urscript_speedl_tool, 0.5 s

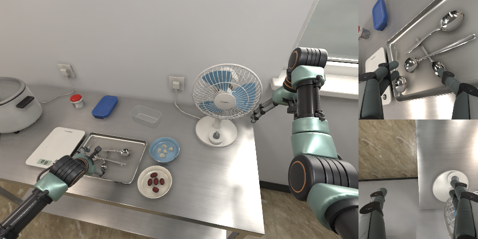R 350 486 465, 0 100 0, -98 0 19, 126, tips 0 -75 146, 12 74 147, -12 74 147. L -354 667 406, -14 77 62, 71 51 -49, 80, tips 0 49 146, 12 -48 147, -12 -48 147. Camera 718, 0 72 69, 100 0 0

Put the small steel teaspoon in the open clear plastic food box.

speedl(in_tool([0.001, 0.000, 0.000, 0.00, 0.00, 0.00]), a=5) # right
rq_move(0) # right
set_thumb([0.000, 0.000, 0.000]) # right
set_index([0.000, 0.000, 0.000]) # right
set_middle([0.000, 0.000, 0.000]) # right
speedl(in_tool([0.023, 0.065, -0.031, 0.00, 0.00, 0.00]), a=5) # left
rq_move(92) # left
set_thumb([0.000, 0.000, 0.000]) # left
set_index([0.000, 0.000, 0.000]) # left
set_middle([0.000, 0.000, 0.000]) # left
